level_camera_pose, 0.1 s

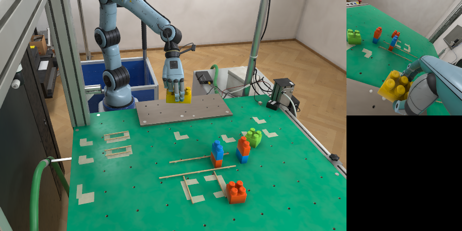R 44 680 1098, 8 100 0, 4 -1 -100, 50, tips 18 17 148, 28 85 149, 8 84 149, -12 51 67, -26 50 60. Camera 815, 2 59 81, 100 -3 0
R511670525508600500504499400050t500500500i500500500m500500500r500500500l500500500

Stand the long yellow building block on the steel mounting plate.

R516675536509600502515500401035t502526495i499488497m499487496
